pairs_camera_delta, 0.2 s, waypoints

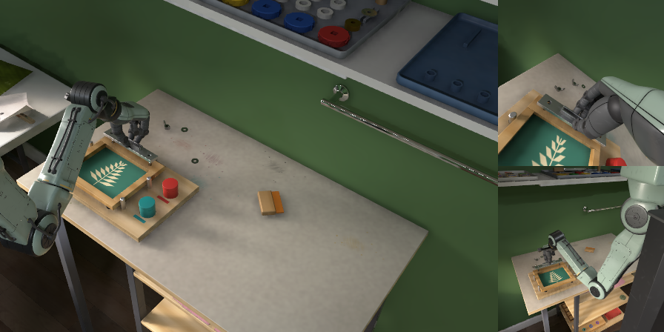R -337 -75 1570, -5 72 69, 60 -53 60, 10, tips 20 43 148, 31 70 150, 10 74 152, -13 50 70. Base. Camera 1148, 5 -72 -69

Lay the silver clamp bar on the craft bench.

position x=-1 y=-6 z=-6 rotation rx=-0.2 ry=-0.3 rz=-0.1 grip=-10 thumb thumb_x=+3 thumb_y=+32 thumb_z=-14 index index_x=-3 index_y=-18 index_z=-7 middle middle_x=-2 middle_y=-21 middle_z=-10 ring ring_x=+0 ring_y=+1 ring_z=-2 | base forward=+0 left=+0 turn_left=+0.0
